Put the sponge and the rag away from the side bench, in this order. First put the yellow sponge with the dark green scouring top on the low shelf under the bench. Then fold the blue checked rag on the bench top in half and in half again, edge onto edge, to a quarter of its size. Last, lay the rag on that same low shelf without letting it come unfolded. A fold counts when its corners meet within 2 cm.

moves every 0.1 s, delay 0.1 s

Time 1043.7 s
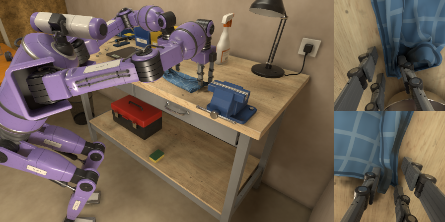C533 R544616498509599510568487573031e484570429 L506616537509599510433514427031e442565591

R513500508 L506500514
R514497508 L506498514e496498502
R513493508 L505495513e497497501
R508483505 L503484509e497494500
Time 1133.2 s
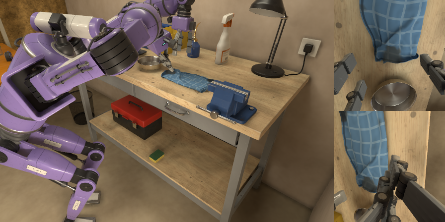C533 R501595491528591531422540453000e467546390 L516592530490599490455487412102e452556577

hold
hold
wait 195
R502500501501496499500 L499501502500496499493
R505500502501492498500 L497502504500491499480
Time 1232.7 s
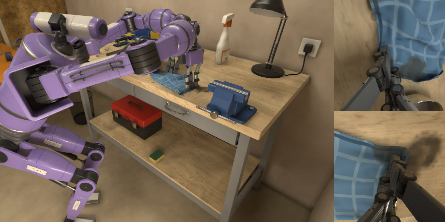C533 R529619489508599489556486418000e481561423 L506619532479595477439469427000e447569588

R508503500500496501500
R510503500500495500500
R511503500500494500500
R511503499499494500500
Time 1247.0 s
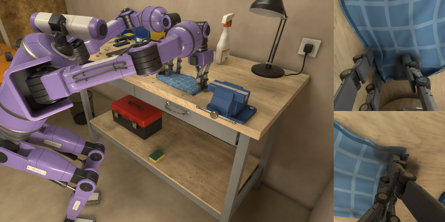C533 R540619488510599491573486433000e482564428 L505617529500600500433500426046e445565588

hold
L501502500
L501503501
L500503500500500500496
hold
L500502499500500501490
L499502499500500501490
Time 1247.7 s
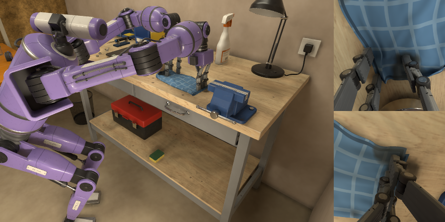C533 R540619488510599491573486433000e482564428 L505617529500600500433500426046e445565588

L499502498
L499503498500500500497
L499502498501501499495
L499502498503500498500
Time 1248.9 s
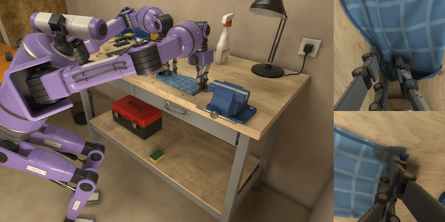C533 R540619488510599491573486433000e482564428 L502617527510599511434515427021e446563587

L500503499502500499500
hold
hold
hold
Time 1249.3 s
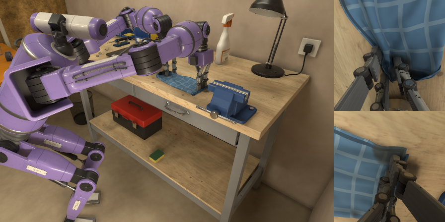C533 R540619488510599491573486433000e482564428 L502617526511598513434517427017e446563586

L501502500501500499500
L500502500504500497500
L500501499505500495500
L500501499506500495500
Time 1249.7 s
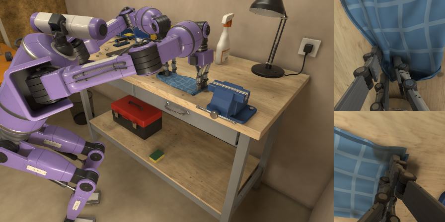C533 R540619488510599491573486433000e482564428 L502617526515598516434522428017e447563586

L500501499506500495500
L500501499506500495500
L500502500504500496500
L501502500
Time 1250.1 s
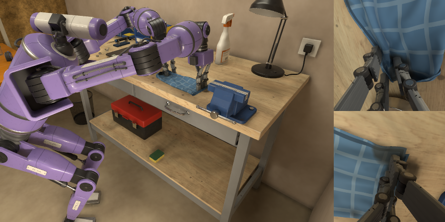C533 R540619488510599491573486433000e482564428 L501617525522594524436533430017e448562585

hold
hold
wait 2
L503501502499500501506
L504501503498500503516
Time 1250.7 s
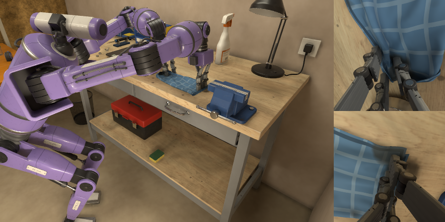C533 R540619488510599491573486433000e482564428 L501617525523594525437534430017e448562584

L505501505496500504500
L506500506495500504527
L507500507495500504500
L506501505495500505516
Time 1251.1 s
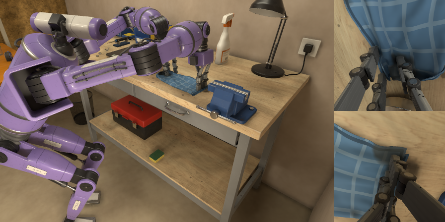C533 R540619488510599491573486433000e482564428 L503616527518596520435527429034e447562586

L505501504495500504500
L504500503496500503500
L503495503498500503500
L503490502498500502500
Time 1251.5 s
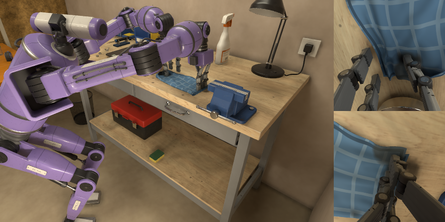C533 R540619488510599491573486433000e482564428 L505616529512599513434517427050e446563587

L502484501496499503500
L502480503495498504509
L503480504494494504500
L502481504492490503518
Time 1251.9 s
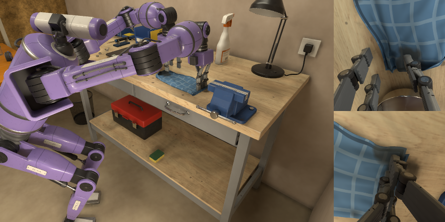C533 R540619488510599491573486433000e482564428 L505609530507600507434510426050e446562587

L501484505492489503500e493495504
L501487506492488503528e492494504
L502488505492487502500e494498504
L502487505492487502508e494501505
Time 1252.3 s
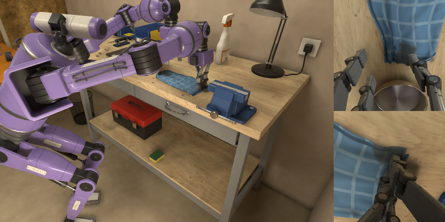C533 R540619488510599491573486433000e482564428 L506602532502600496447497415076e443560588

L501490505493490502500e495500504
R501507500 L501493504495493502500e496500503
L501496501498496501500e498499501
R501506500
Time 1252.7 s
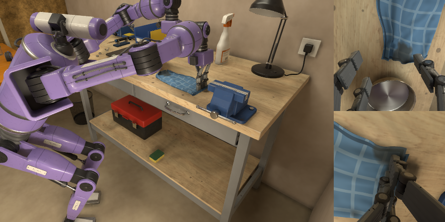C533 R540619488510599491573486433000e482564428 L506597534500599486461487409084e441560590

L501501500500500500500
hold
hold
hold
R501500500 L502501501499502501490
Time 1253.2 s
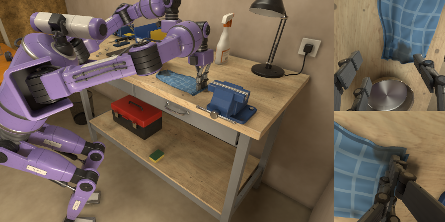C533 R540619488510599491573486433000e482564428 L506596534500599485463487408084e440560590

R501493500 L502502502499504502473
R499484500500501500500 L502502502498506504500
R495477501502504500500 L502501502497508504460
R490480502504510500500 L502501502497509504460
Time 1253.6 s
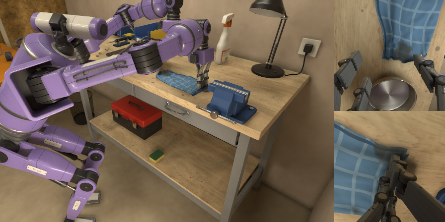C533 R540615488510599491573486433000e482563428 L507597535496599483458483411084e442561589

R486487503506514499500 L502502503498509505460
R485492503507516499500 L503502503498509505461
R484495503508516500500 L503501502498508504471
R484496503508516500500 L502501502498507503500
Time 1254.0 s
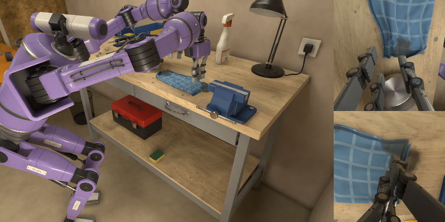C533 R535609490510599497558492419000e481559423 L508597536487597481447476418024e445562587

R484496503508516500500 L501501502498505503500
R484496504507516501500
R484497504507516501500
R484497505507516500500
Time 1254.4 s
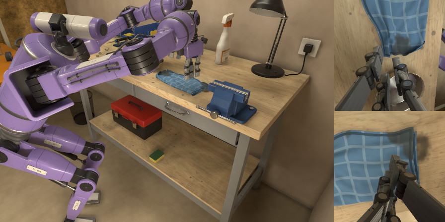C533 R528607491511599506536502407000e480558415 L508598537481596479442472423013e448563585

R484497505508516500500
R484498505508516500500
R484499505507516501500e495495487
R484500507507516501500
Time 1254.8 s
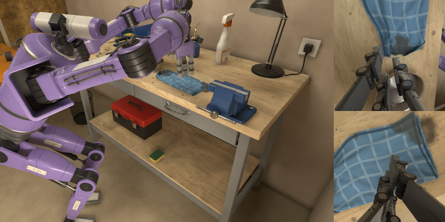C533 R521605493514598515512513402000e478557408 L508598537481596479443472423013e448563585

R484501508507516501500
R484501508508516501500
R484502509508515501500
R484504510507515501500
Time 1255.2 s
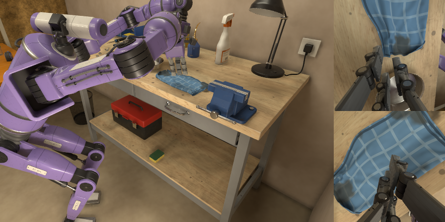C533 R513606497518596522487524404000e476556404 L508598537481596479443472423013e448563585

R484505511507516501500
R484505511507516501500
R484506512507516502500
R484507513508516502500
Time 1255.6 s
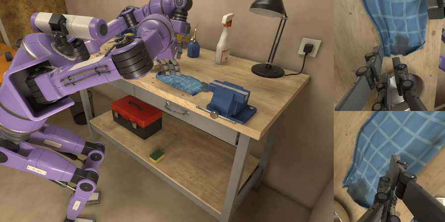C533 R506608501523594527464534413000e476555402 L508598537481596479443472423013e448563585

R484507513508516502500e499496502
R486508511507514501500
R488510509505512501500
R493511506503507501500
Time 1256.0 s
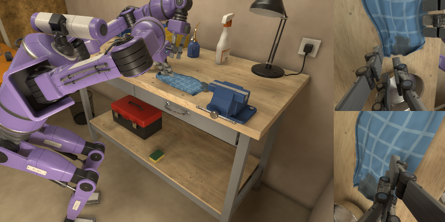C533 R499611507528591531445542428000e475554403 L508598537481596479443472423013e448563585

R497511503502503501500
R500511501
R500511500
R500509500
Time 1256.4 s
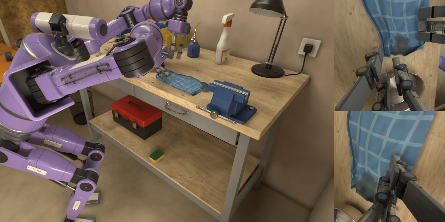C533 R497616509529590532439544434000e477555404 L508598537481596479443472423013e448563585

R500506500
R500503500
hold
hold
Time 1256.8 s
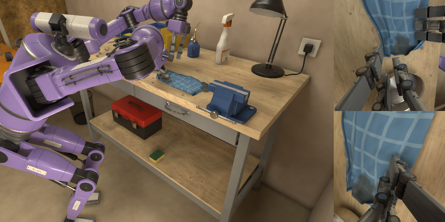C533 R497618509529590533439544434000e477557404 L508598537481596479443472423013e448563585

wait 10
R501502501
R501503501
R500503500
R500504500 L500500500
hold
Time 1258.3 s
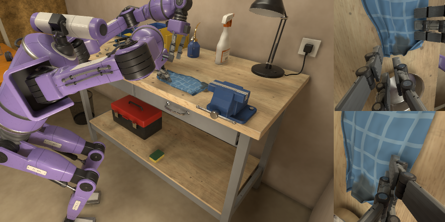C533 R497619509529590533439544434000e477557404 L508598537481596479443472423013e448563585

R500504500
hold
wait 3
L498506496500502500497
L496512491500503499494
